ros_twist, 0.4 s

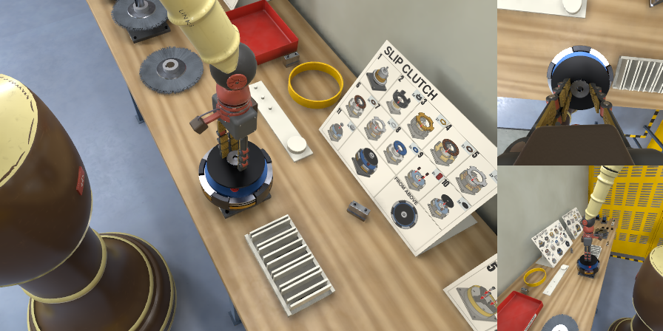R 543 38 153, -2 0 -100, 48 -88 0, 40. Base. Camera 520 -505 962, 5 53 -84, 99 -10 0

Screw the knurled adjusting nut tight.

twist: {linear: {x: 0.001, y: 0.000, z: 0.002}, angular: {x: -0.01, y: 0.00, z: -0.15}}
gripper: {position: 0.031}
cmd_vel: {linear: {x: 0.000, y: 0.000}, angular: {z: 0.000}}
